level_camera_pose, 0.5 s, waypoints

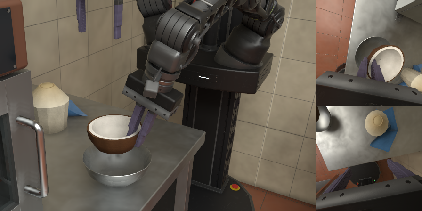R -156 267 1076, 0 100 0, -90 0 44, 110. L -26 410 715, -27 95 13, -85 -30 42, 13. Camera 532, 2 42 91, 100 -6 0
R461567519500600500410500544110 L493603429473595513415470542013

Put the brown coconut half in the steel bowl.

L493613429472595514415469542000
